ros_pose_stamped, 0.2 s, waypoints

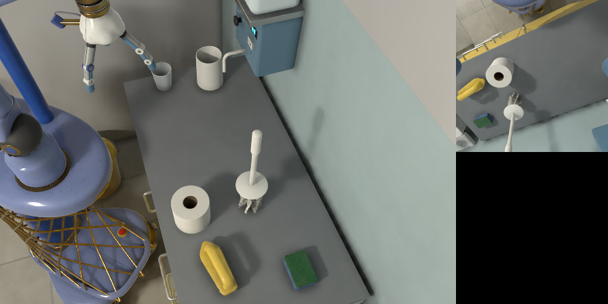R 300 172 502, 3 5 -100, 14 99 5, 142, tips 0 -82 147, 71 41 147, -71 41 147. Camera 831 -326 1161, -25 50 -83, 89 45 0
pose: {position: {x: 0.2995, y: 0.1718, z: 0.5023}, orientation: {x: 0.073, y: 0.997, z: 0.023, w: 0.011}}
gripper: {position: 0.1421}
thumb: {thumb_x: 0.0000, thumb_y: -0.0819, thumb_z: 0.1467}
index: {index_x: 0.0707, index_y: 0.0408, index_z: 0.1467}
middle: {middle_x: -0.0708, middle_y: 0.0408, middle_z: 0.1467}

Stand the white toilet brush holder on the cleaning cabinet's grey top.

pose: {position: {x: 0.2911, y: 0.2184, z: 0.4771}, orientation: {x: 0.108, y: 0.993, z: 0.043, w: 0.020}}
thumb: {thumb_x: 0.0000, thumb_y: -0.0818, thumb_z: 0.1467}
index: {index_x: 0.0707, index_y: 0.0407, index_z: 0.1468}
middle: {middle_x: -0.0707, middle_y: 0.0407, middle_z: 0.1468}
